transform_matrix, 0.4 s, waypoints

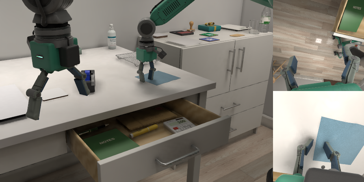R 615 -142 130, 0 -2 -100, -35 -94 2, 33. L 442 497 288, 0 0 -100, 0 -100 0, 116. Base. Camera 37 858 524, 50 -79 -37, -85 -53 0
right matrix: 0.938 -0.346 0.001 0.615 -0.346 -0.938 -0.018 -0.142 0.007 0.017 -1.000 0.130; gripper: 0.033
left matrix: 1.000 0.000 -0.001 0.442 0.000 -1.000 -0.002 0.497 -0.001 0.002 -1.000 0.288; gripper: 0.116
base: 0.000 0.000 0.000

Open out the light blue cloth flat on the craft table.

right matrix: 0.938 -0.346 -0.009 0.612 -0.347 -0.938 -0.023 -0.148 0.000 0.024 -1.000 0.124; gripper: 0.009
left matrix: 1.000 0.000 -0.002 0.443 0.000 -1.000 -0.003 0.497 -0.002 0.003 -1.000 0.288
